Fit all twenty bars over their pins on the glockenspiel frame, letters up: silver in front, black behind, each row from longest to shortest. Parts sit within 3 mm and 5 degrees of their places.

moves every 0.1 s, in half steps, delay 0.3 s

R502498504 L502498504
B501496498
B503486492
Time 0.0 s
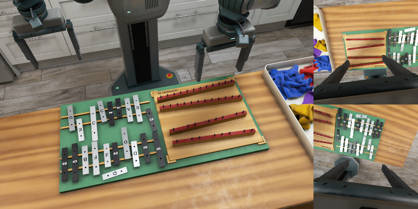C555 R414649400500600500404500473128e354572460 L543653386500600500404500473128e587621450

B505473485
B507461478
B509451472
B510444468
B510440467
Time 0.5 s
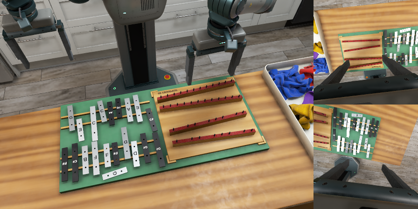C555 R400649398499600500403499477128e341572460 L528653379499600500403499477128e573621440

B510441467
B510446469
B508453473
B507462478
B505474485
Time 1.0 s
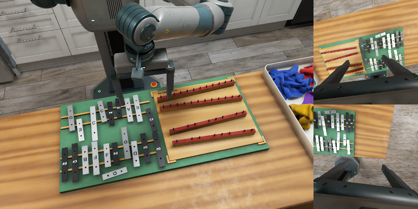C555 R348650394501600500400501490128e303572463 L473653358501600500400501490128e531621416

B502487492
hold
hold
hold
hold
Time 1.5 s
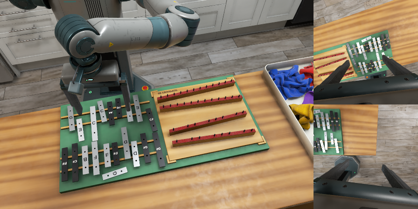C555 R335649395500600500400500494128e288572466 L458653355500600500400500494128e514621408

hold
hold
hold
hold
L498482508500516500460e497476506
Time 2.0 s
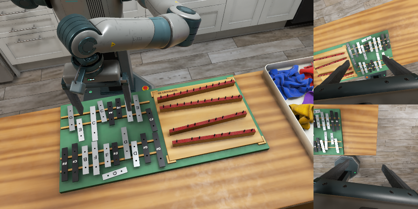C555 R334649395500600500400500494128e288572466 L457653354500600500400500494128e513621407

R501498502 L485468515500536500460e492450511
L458466532500560500460e490430519
L431478553500578500460e482420521
L408488569500590500460e472414524
L398492576500594500480e460424519
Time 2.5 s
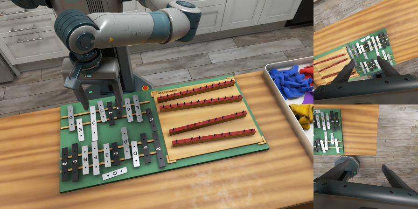C555 R335649395500600500400500494128e288572466 L455649356500600500401500512073e513614409

L396494577500596500500e454454507
L397500579501596502500e448484492
L399512578501596502500e447508483
L402528576501596502500e446524477
L410552569501596502500e446540472
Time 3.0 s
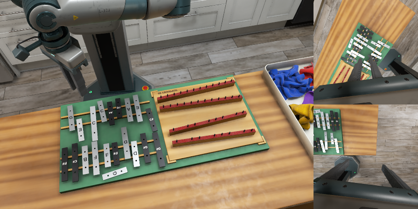C555 R334649395500600500400500494128e288572466 L433648372501600499433501574028e505600412

L418574563501596502500e451554470
L433594553501596502500e459568467
L447608545500596500500e467578468
L458616536500594500500e475584470
L466620530501594502500
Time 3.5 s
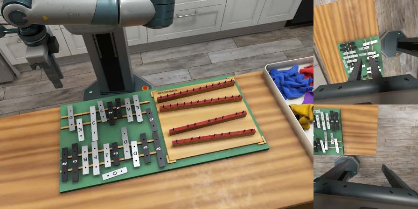C555 R334649395500600500400500494128e288572466 L412663387500600499507501600028e494608407

L475624521501596502500
L482628517500596500500
L487630514500596500500
L492630514500592500500e494590489
L494622510500580500500e499580494
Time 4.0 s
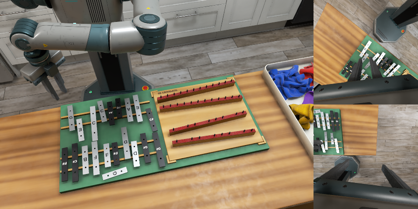C555 R334649395500600500400500494128e288572466 L406687391500600500566500575028e490628401

L497610506498562501500e498570496
L499588503498538501500e497556499
L501564502
L501534502
L501514502
